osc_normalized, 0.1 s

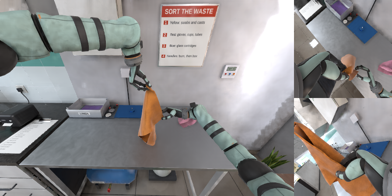R 519 -66 246, -58 81 -12, 81 57 -8, 14, tips 13 27 104, 18 52 105, 4 54 105. L 510 12 426, 15 -71 -68, -5 -70 72, 1, tips 7 -27 106, 17 -40 105, 3 -42 107. Base. Head 1 27. Camera 110 1 597, 87 2 -50, 2 -100 0

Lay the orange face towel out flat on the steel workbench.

[0.000, 0.000, 0.000, 0.000, 0.000, 0.000, 0.82, 0.000, 0.000, 0.000, 0.000, 0.000, 0.000, 0.000, 0.013, 0.001, 0.000, 0.000, 0.000, 0.000, 0.000, 0.000, 1.00, 0.000, 0.000, 0.000, 0.000, 0.000, 0.000, 0.000, 0.000, 0.000, 0.000, 0.000, 0.000, 0.000, 0.000]
